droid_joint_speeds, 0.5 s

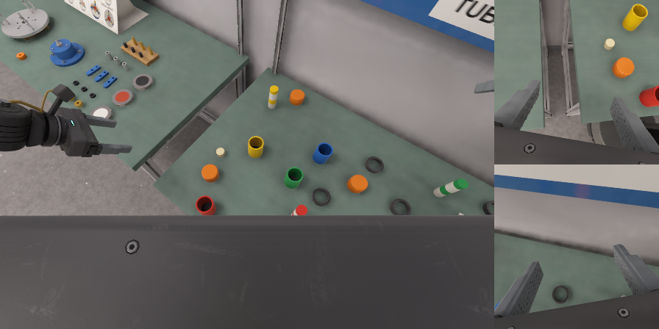R joints 88 92 -77 123 -72 -19 -49, 451 -559 335, 58 -13 -80, -23 -97 0, 85. L joints 94 81 -117 130 -32 -6 -105, 414 332 217, 38 -50 -78, -80 -60 0, 85. Torso joints 920. Base. Camera 105 0 713, 42 0 -91, 0 -100 0

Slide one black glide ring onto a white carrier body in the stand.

[-0.17, 0.09, -0.13, 0.03, 0.09, -0.32, 0.37, 0.23, 0.00, 0.02, 0.00, 0.02, 0.00, -0.01, 0.00, 0.23, 0.000, 0.000, 0.000, 0.000]
